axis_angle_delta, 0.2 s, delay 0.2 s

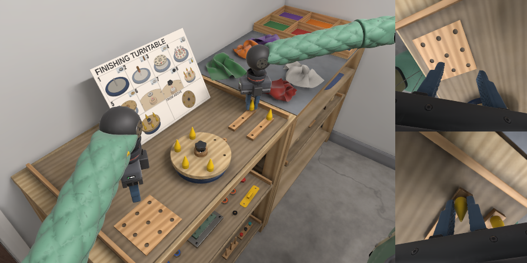R 784 -176 47, 0 0 -100, -50 -86 0, 21. L 643 402 133, 0 1 -100, 93 -36 -1, 55. Camera 162 564 761, 59 -45 -67, -61 -80 0

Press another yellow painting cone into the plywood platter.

right position: -3.3 6.1 3.9; rotation: 0.86 0.05 -0.51 0.1; gripper: 0.0
left position: -0.1 0.1 0.0
